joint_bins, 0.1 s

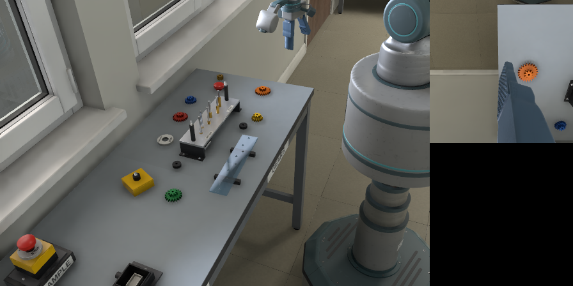R joints 12 32 121 0 27 -12, 480 -92 165, 0 0 -100, 0 100 0, 90. Torso joints 231. Base. Camera -342 1108 858, 57 -55 -61, -73 -68 -8

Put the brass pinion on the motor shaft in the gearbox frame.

128 128 128 128 128 128 255 121 128 128 128
